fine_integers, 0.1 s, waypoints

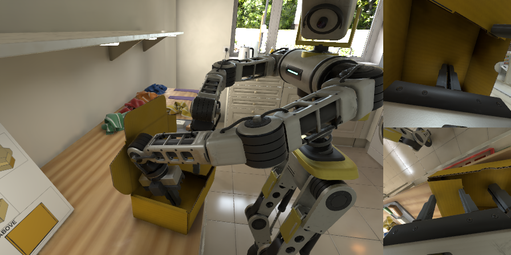R 405 114 93, 0 -28 -96, 35 90 -26, 56. L 478 208 18, -38 -14 -91, -89 33 32, 4. Base. Camera 448 740 487, -2 -92 -40, -100 1 2
40549,11380,9314,5392,30104,-4344,5601,47842,20752,1827,16089,-22104,-1562,431,0,0,0

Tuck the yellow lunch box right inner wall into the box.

40490,10668,9516,5477,30027,-3864,7101,47550,20654,1147,16034,-22039,-1632,735,4,0,-2
